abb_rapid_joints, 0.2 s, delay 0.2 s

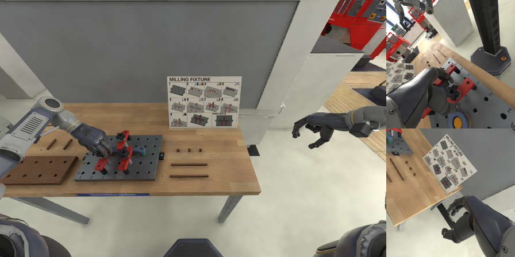R joints 76 61 -43 98 75 -101 -21, 434 -397 1093, 0 0 -100, 90 44 0, 41, tips 15 19 124, 24 74 125, 7 75 126, -10 40 66, -21 39 60. L joints 60 79 -83 51 111 -103 -110, 468 404 966, 0 0 -100, 24 97 0, 52, tips 16 -13 125, 24 -80 126, 6 -80 125, -10 -40 64, -22 -40 58. Torso joints 617. Base. Head 0 46. Camera 114 0 1480, 70 0 -72, 0 -100 0
T_ROB_R: MoveAbsJ [75.8,61.5,-42.7,98.0,75.5,-101.1,-21.2], vmax, fine, tool0;
T_ROB_R: g_MoveTo 40.5;
T_ROB_R: Set_thumb [15.4,18.9,124.5];
T_ROB_R: Set_index [24.2,74.0,125.1];
T_ROB_R: Set_middle [6.7,74.8,125.8];
T_ROB_R: Set_ring [-9.7,40.1,65.9];
T_ROB_R: Set_little [-21.0,38.6,59.9];
T_ROB_L: MoveAbsJ [60.3,78.9,-82.7,50.7,110.9,-102.8,-110.4], vmax, fine, tool0;
T_ROB_L: g_MoveTo 51.9;
T_ROB_L: Set_thumb [15.8,-13.3,124.6];
T_ROB_L: Set_index [23.9,-80.2,125.8];
T_ROB_L: Set_middle [6.1,-80.2,125.2];
T_ROB_L: Set_ring [-9.7,-40.3,63.8];
T_ROB_L: Set_little [-21.7,-39.7,57.9];
Set_torso [617.1];
Set_base [0.0,0.0,0.0];
Set_head [-0.1,45.7];

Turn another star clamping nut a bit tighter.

T_ROB_R: MoveAbsJ [75.9,61.5,-42.7,98.0,75.5,-101.2,-21.2], vmax, fine, tool0;
T_ROB_R: g_MoveTo 40.8;
T_ROB_R: Set_thumb [15.5,19.0,124.5];
T_ROB_R: Set_index [24.2,74.1,125.0];
T_ROB_R: Set_middle [6.7,74.9,125.8];
T_ROB_R: Set_ring [-9.8,40.2,65.5];
T_ROB_R: Set_little [-20.7,38.5,59.8];
T_ROB_L: MoveAbsJ [61.3,80.3,-81.0,53.0,111.8,-103.7,-106.7], vmax, fine, tool0;
T_ROB_L: g_MoveTo 52.0;
T_ROB_L: Set_thumb [16.1,-13.6,124.1];
T_ROB_L: Set_index [23.8,-80.7,125.7];
T_ROB_L: Set_middle [6.0,-79.9,125.1];
T_ROB_L: Set_ring [-9.7,-40.4,64.9];
T_ROB_L: Set_little [-21.7,-39.7,58.9];
Set_base [0.1,0.1,0.0];
